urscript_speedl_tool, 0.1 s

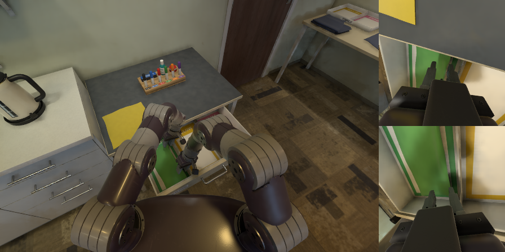R -39 876 340, -28 95 -16, 82 33 46, 34. L -127 875 495, -31 94 -12, 82 33 47, 29. Base. Head 0 54. Camera 1616, 0 81 58, 100 0 0

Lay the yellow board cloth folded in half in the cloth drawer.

speedl(in_tool([0.005, -0.045, -0.122, -0.26, 0.01, 0.02]), a=5) # right
rq_move(138) # right
speedl(in_tool([0.016, -0.048, -0.114, -0.20, -0.01, 0.00]), a=5) # left
rq_move(137) # left
set_base([0.000, 0.000, 0.00])
set_head([0.00, 0.00])
